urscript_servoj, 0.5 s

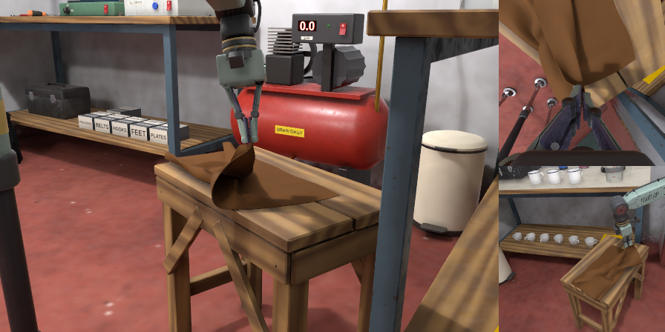R joints 118 90 -104 97 79 -90 -3, 331 -508 605, -28 -7 -96, -26 -95 14, 2. Torso joints 517. Camera -510 -348 808, 94 -18 -30, -19 -98 0
servoj([2.0640, 1.5780, -1.8186, 1.6957, 1.3834, -1.5625, -0.0611])
rq_move(251)
set_torso([0.517])

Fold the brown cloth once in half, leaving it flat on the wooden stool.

servoj([2.0071, 1.4594, -1.7900, 1.3224, 1.3472, -1.4479, 0.0197])
rq_move(245)
set_torso([0.518])
